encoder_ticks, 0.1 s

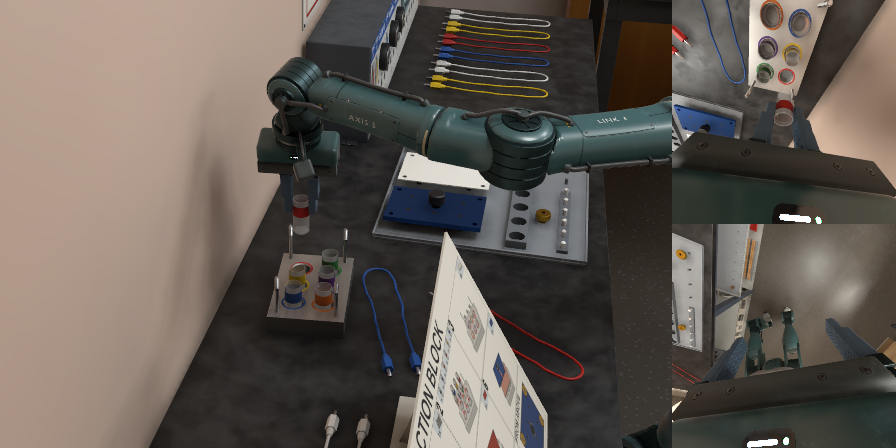R joints 107 40 -70 106 -67 115 -107, 382 -165 327, 0 0 -100, 0 -100 0, 110. L joints 85 90 -78 48 96 -91 112, 313 736 149, 19 -10 -98, 45 90 0, 24. Torso joints 407. Base. Camera -882 1143 889, 79 -31 -52, -35 -94 2
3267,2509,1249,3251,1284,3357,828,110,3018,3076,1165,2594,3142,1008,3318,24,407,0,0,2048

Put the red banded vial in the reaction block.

3267,2509,1250,3251,1284,3357,828,110,3014,3076,1161,2594,3147,1013,3317,19,406,0,0,2048
